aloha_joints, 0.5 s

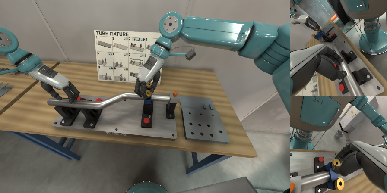R joints 107 32 -94 92 130 -74 -66, 442 -76 1031, 1 -2 -100, -51 86 -2, 20, tips 15 30 124, 21 65 125, 4 64 125. L joints 104 52 -92 90 118 -81 -65, 487 250 1009, 4 17 -99, 19 97 17, 30, tips 15 -24 125, 24 -69 125, 7 -70 125. Torso joints 285. Base. Camera 153 -14 1338, 66 -11 -74, -17 -99 0
[1.815, 0.916, -1.600, 1.570, 2.058, -1.408, -1.133, 0.31, 0.015, -0.024, 0.125, 0.024, -0.069, 0.125, 0.007, -0.070, 0.125, 1.870, 0.565, -1.643, 1.597, 2.267, -1.299, -1.158, 0.21, 0.015, 0.030, 0.124, 0.021, 0.065, 0.125, 0.004, 0.064, 0.125, 0.285, 0.000, 0.000, 0.000]

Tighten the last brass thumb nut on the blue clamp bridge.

[1.806, 0.910, -1.608, 1.563, 2.047, -1.401, -1.137, 0.33, 0.015, -0.024, 0.125, 0.024, -0.074, 0.126, 0.007, -0.070, 0.125, 2.147, 0.735, -1.951, 2.029, 1.794, -0.725, 0.032, 0.05, 0.017, 0.044, 0.120, 0.020, 0.054, 0.122, 0.004, 0.059, 0.123, 0.286, 0.000, 0.000, 0.000]
